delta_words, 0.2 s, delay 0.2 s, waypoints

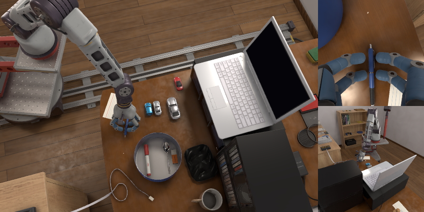R -143 1236 365, -3 91 -41, -99 1 11, 16, tips 18 -16 130, 18 16 130, -18 16 130, -18 -15 130. Base. Camera 1254, 0 93 36, 100 0 0

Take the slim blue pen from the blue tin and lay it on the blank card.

R left 1 down 5 tipaway 0 open 1t500500500i500500500m500500500r500500500 B500500500
